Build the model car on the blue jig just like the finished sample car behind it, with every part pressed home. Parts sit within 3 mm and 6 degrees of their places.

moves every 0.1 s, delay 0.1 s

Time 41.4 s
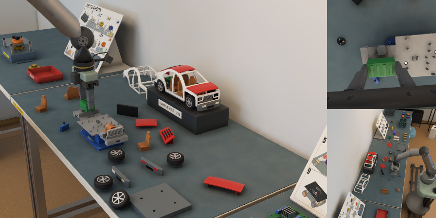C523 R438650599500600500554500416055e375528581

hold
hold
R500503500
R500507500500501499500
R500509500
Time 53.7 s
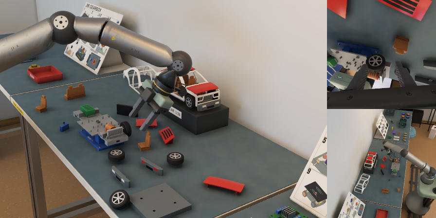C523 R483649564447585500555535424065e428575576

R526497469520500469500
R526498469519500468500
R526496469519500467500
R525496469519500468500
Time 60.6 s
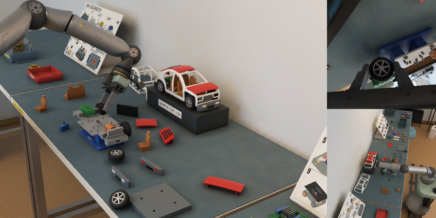C523 R449657605458571443551466421049e393576623

R498501499
R499501500
R500501500
hold
hold
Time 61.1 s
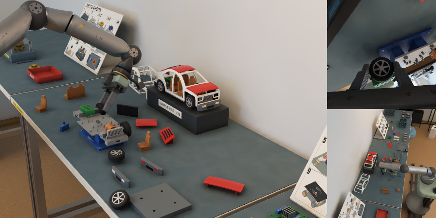C523 R449657605458570443551466421049e393577623

R500501500500500500510
R500501500500500500507
hold
hold
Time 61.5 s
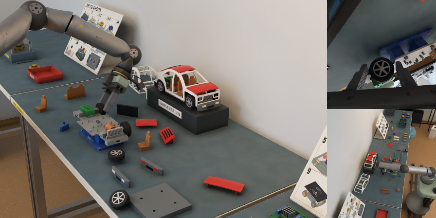C523 R449657605458570443551466421056e393577623

R502496503
R507489509
R509477511e503500499
R508465509
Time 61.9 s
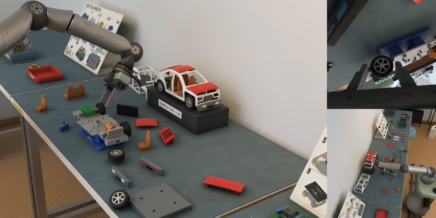C523 R451651608458570443551466421056e394577623

R506460499501500500512
R506463482502500501500
R507476464504499501500
R509491451506498501500
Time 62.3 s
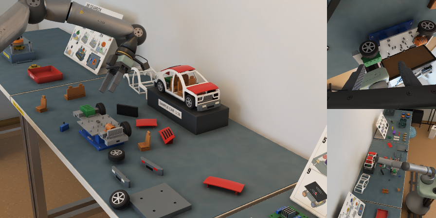C523 R454637601458572445552469420068e394567617

R511501442508498501500e509482480
R512507441508499501500
R511508441507499500500
R511509441507498500500
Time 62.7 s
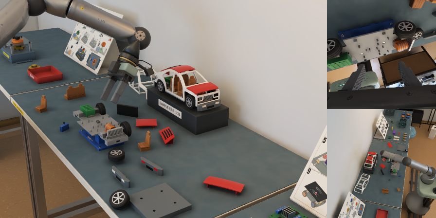C523 R459638578457577452553478418068e398562610

R511509440508498500500
R512508440508498500500e520496472
R512508441507498500500
R511509442507498500500
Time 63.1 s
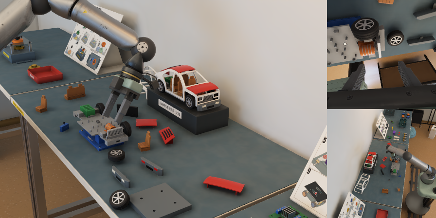C523 R464642548458582461556490418068e409558594

R511509441508498500500
R512508441508497499500
R512508441507498499500e521507462
R511508441507498499500e521510460
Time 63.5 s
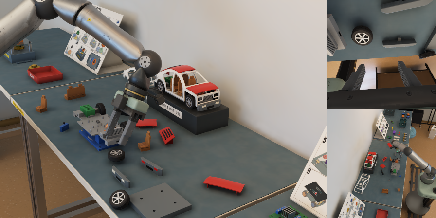C523 R469646522460587470559500419068e419560577

R511509441508498500500e520512456
R511508441508498499500e519514453
R511508446507498499500
R508506454505498499500
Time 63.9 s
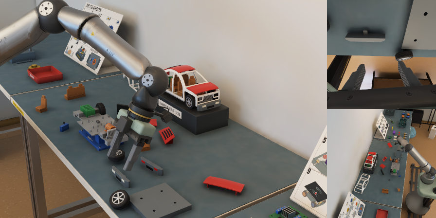C523 R474650499461589479561508421068e426564562

R507505464504498499500
R505504476503499500500
R502502487
R501501495
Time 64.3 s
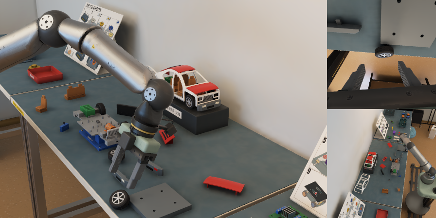C523 R476652485461590483562513423068e430571546

R500500499500500499500
R500500500
hold
R500505500
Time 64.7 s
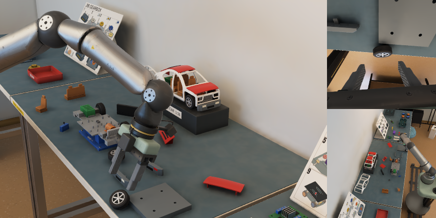C523 R476652484462591483562512423068e430571545

R498513499500499501500
R496520498
R496522498
R496520498
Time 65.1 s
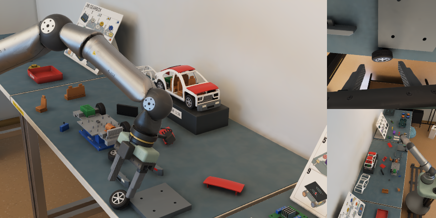C523 R475658484461590483563513423068e431573545

R497515499
R498510499
R499507499
hold
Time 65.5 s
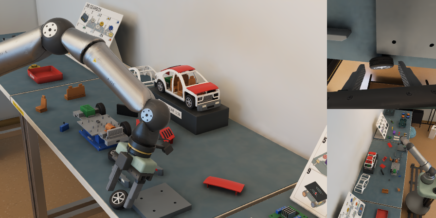C523 R474664483461590483563513423068e432575545

R500501500
R500501500500500500460
R500501500500500500460
R500500500500500500460
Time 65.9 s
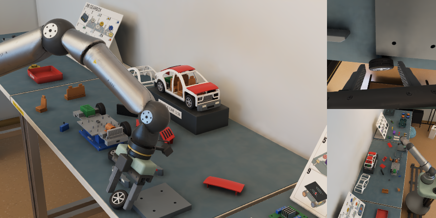C523 R474665483461590483563513423052e432576545

R500499500500500500490
R500499500500500500490
R500500500500500500490
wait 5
R500490501e499497503
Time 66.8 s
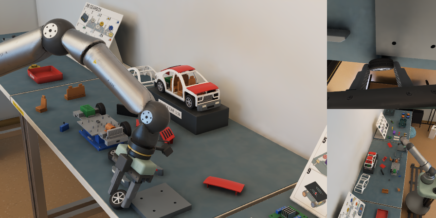C523 R474665483461590483563513423049e432576545

R498479503501500499500e495488505
R493476515505502495500
R486478529509505490500
R480485544513507485500
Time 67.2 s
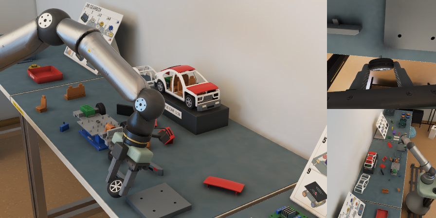C523 R471656490468594491561513422049e426564548

R477492554517508481500
R475495557519508480500e455448504
R474495557519509481500
R475495558520509482500
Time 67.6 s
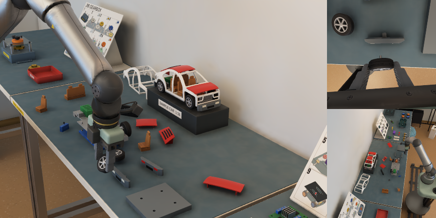C523 R460653514497598519555517419049e407541550

R475494557521508483500
R475495556521508483500
R477497554520508484500
R484503547517506487500
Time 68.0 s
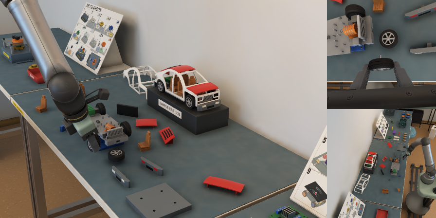C523 R449651539526585546551529419049e389529544

R493509538514504490500e505503496
R500513523509502494500
R504512510
R503507503
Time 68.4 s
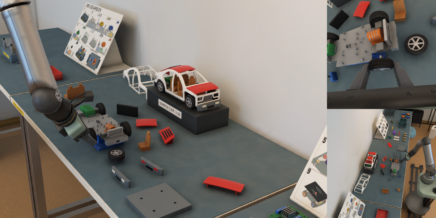C523 R447655550535575556551534421049e392531543

hold
R500500500
hold
R501500500
R504501502500501500500
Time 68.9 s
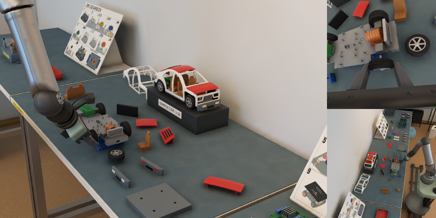C523 R448656551535575556551534421049e394532543

R507501504
R508500505
R508500505500500499500
R507500505
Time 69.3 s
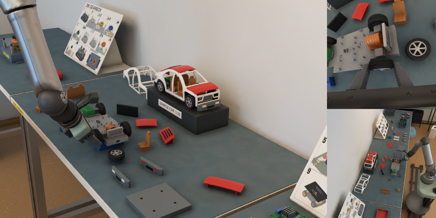C523 R451656553536575555550534421049e395532544

R506500505
R504500503
hold
R502500502
R501500501
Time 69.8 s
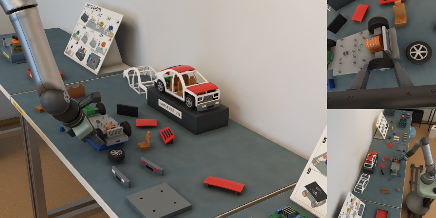C523 R452657553536575555550534421049e395533544

hold
hold
R501500501500500500510
R501500501500500500507
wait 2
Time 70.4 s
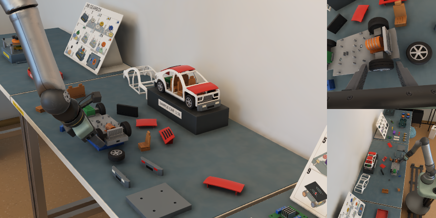C523 R453656554536575555550534421056e395533545

R498496497
R494490492
R491484489
R489481488499499500500
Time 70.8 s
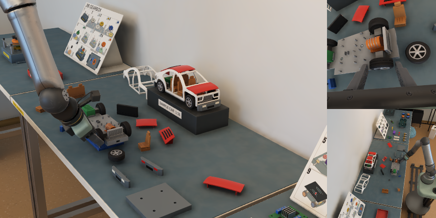C523 R451654552536575555550534421056e393531544

R485483497495497501500
R480489512490494502500
R475497527485491503470
R472503539481488504500
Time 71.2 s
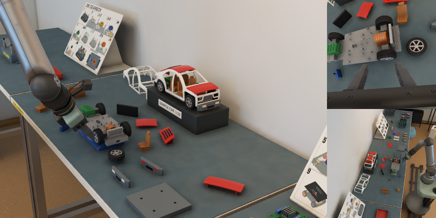C523 R445648552533580551554528421056e381525546

R471506546479486505500
R471507547479486506500
R472508547480486506500
R473507546482485507500
